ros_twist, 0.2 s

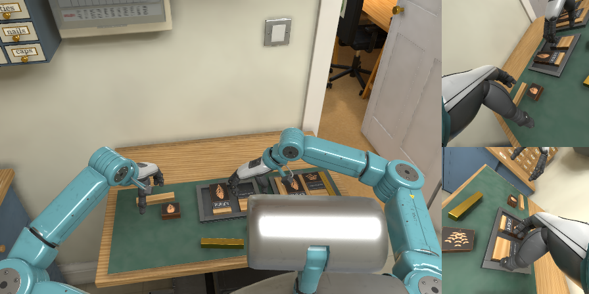R 546 1 960, 1 0 -100, 37 93 0, 65, tips 15 7 124, 21 87 125, 4 87 126. L 520 281 1031, 0 0 -100, -90 43 0, 89, tips 15 5 125, 21 -99 126, 4 -99 125. Camera -155 171 1729, 77 -10 -63, -15 -99 -3

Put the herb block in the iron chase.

right_twist: {linear: {x: -0.079, y: 0.002, z: 0.008}, angular: {x: 0.02, y: 0.00, z: -0.57}}
right_gripper: {position: 0.064}
right_thumb: {thumb_x: 0.000, thumb_y: 0.000, thumb_z: 0.000}
right_index: {index_x: 0.000, index_y: 0.000, index_z: 0.000}
right_middle: {middle_x: 0.000, middle_y: 0.000, middle_z: 0.000}
left_twist: {linear: {x: 0.000, y: 0.000, z: 0.000}, angular: {x: 0.00, y: 0.00, z: 0.00}}
left_gripper: {position: 0.090}
left_thumb: {thumb_x: 0.000, thumb_y: 0.000, thumb_z: 0.000}
left_index: {index_x: 0.000, index_y: 0.000, index_z: 0.000}
left_middle: {middle_x: 0.000, middle_y: 0.000, middle_z: 0.000}
